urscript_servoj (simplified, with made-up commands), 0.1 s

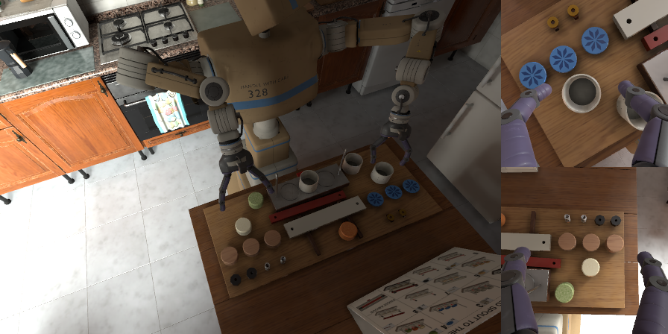R joints 142 31 -125 112 -61 6 -102, 488 -248 259, 54 0 -84, 0 -100 0, 126, tips 0 -74 146, 0 74 147. L joints 115 53 -114 112 -56 -3 -149, 469 281 125, 41 -22 -89, -47 -88 0, 81, tips 0 49 146, 0 -49 147. Torso joints 525. Base. Camera 868 -324 963, -55 14 -82, 35 94 -7
right: servoj([2.4802, 0.5327, -2.1836, 1.9516, -1.0617, 0.0993, -1.7819])
right: rq_move(0)
right: set_thumb([0.000, -0.074, 0.146])
right: set_index([0.000, 0.074, 0.147])
left: servoj([2.0030, 0.9166, -1.9982, 1.9524, -0.9722, -0.0464, -2.6026])
left: rq_move(91)
left: set_thumb([0.000, 0.049, 0.146])
left: set_index([0.000, -0.049, 0.147])
set_torso([0.525])
set_base([0.000, 0.000, 0.0000])

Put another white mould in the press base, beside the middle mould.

right: servoj([2.4798, 0.5316, -2.1837, 1.9509, -1.0620, 0.0991, -1.7817])
left: servoj([1.9771, 0.9514, -2.0114, 1.9661, -0.9506, -0.0777, -2.6330])
